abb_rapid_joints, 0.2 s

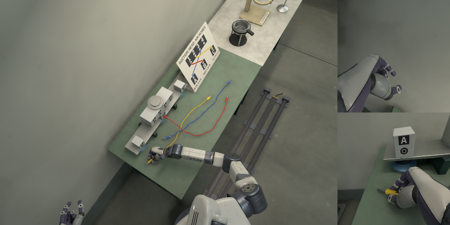R joints 36 16 -61 78 49 -32 45, 552 98 15, -17 66 -73, 97 25 0, 2, tips 17 35 124, 16 59 125, 6 44 71, -10 40 63, -21 39 57. L joints -37 71 99 142 70 -90 121, 363 434 568, 89 -30 -33, -31 -95 2, 15, tips 15 -25 124, 15 -68 125, 6 -44 74, -10 -40 66, -21 -39 60. Torso joints 749. Base. Camera 86 80 1549, 42 -14 -90, -44 -89 -7
T_ROB_R: MoveAbsJ [36.0,16.1,-60.9,78.0,49.1,-32.1,44.5], vmax, fine, tool0;
T_ROB_R: g_MoveTo 1.6;
T_ROB_R: Set_thumb [16.5,34.9,124.4];
T_ROB_R: Set_index [15.7,58.9,125.3];
T_ROB_R: Set_middle [5.9,44.1,71.2];
T_ROB_R: Set_ring [-9.7,40.0,62.6];
T_ROB_R: Set_little [-20.7,39.3,56.6];
T_ROB_L: MoveAbsJ [-37.3,71.3,99.5,141.8,70.4,-90.2,120.6], vmax, fine, tool0;
T_ROB_L: g_MoveTo 15.3;
T_ROB_L: Set_thumb [15.1,-25.4,124.4];
T_ROB_L: Set_index [15.2,-67.7,125.3];
T_ROB_L: Set_middle [6.3,-43.7,74.1];
T_ROB_L: Set_ring [-10.0,-40.3,66.2];
T_ROB_L: Set_little [-21.3,-39.0,59.7];
Set_torso [749.3];
Set_base [0.0,0.0,0.0];

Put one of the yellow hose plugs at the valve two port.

T_ROB_R: MoveAbsJ [36.5,16.9,-60.0,80.7,48.3,-34.5,46.2], vmax, fine, tool0;
T_ROB_R: g_MoveTo 0.0;
T_ROB_R: Set_thumb [18.0,58.9,114.9];
T_ROB_R: Set_index [20.2,36.9,115.7];
T_ROB_R: Set_middle [5.9,44.0,68.8];
T_ROB_R: Set_ring [-9.7,39.9,60.4];
T_ROB_R: Set_little [-20.8,39.4,54.7];
T_ROB_L: g_MoveTo 15.4;
T_ROB_L: Set_thumb [14.6,-25.4,124.0];
T_ROB_L: Set_index [14.9,-68.1,125.3];
T_ROB_L: Set_middle [6.2,-43.6,74.2];
T_ROB_L: Set_ring [-10.0,-40.4,65.8];
T_ROB_L: Set_little [-20.7,-38.9,59.3];
